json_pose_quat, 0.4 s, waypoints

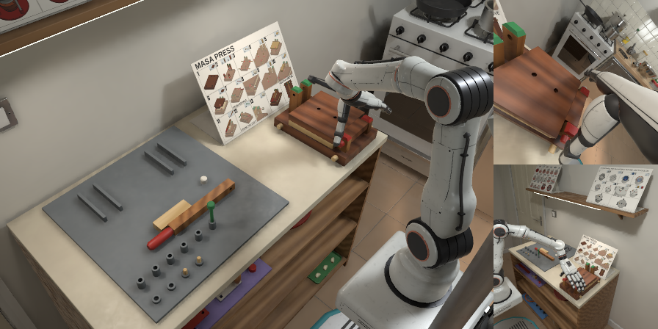R 510 -288 96, -6 5 -100, 7 -100 -5, 136, tips 11 -25 171, 38 203 138, 6 212 150, -25 204 139, -55 176 120. Base. Camera -72 761 1070, 51 -50 -71, -70 -72 1
{"arm": {"position": [0.510, -0.288, 0.096], "rotation": [0.026, -0.999, -0.035, 0.028], "gripper": 0.136, "thumb": [0.011, -0.025, 0.171], "index": [0.038, 0.203, 0.138], "middle": [0.006, 0.212, 0.150], "ring": [-0.025, 0.204, 0.139], "little": [-0.055, 0.176, 0.120]}, "base": [0.000, 0.000, 0.000]}

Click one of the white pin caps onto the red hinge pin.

{"arm": {"position": [0.510, -0.290, 0.077], "rotation": [0.023, -0.999, -0.031, 0.028], "middle": [0.006, 0.212, 0.151], "ring": [-0.025, 0.205, 0.138], "little": [-0.054, 0.176, 0.120]}}
